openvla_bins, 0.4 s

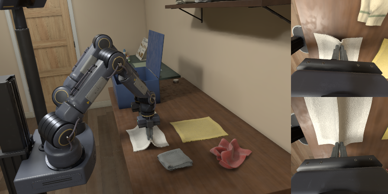R 23 211 1352, 8 94 33, 97 -14 18, 5. L -19 143 1549, 8 94 33, 98 -14 17, 4. Base. Camera 711, -8 -94 -33

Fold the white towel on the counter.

119 98 116 128 128 128 4 117 99 116 129 127 127 4 128 128 128
